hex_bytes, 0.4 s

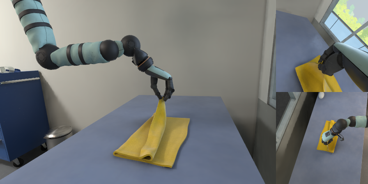R 87 149 610, 0 100 0, 100 0 9, 1, tips 16 42 122, 21 58 125, 5 58 124, -11 53 122, -30 54 110. Base. Camera 993, -1 19 98, 100 7 0

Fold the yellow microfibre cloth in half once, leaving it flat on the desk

788A559698078016D6FFF800800800800800800800800800800800800800800800800800800
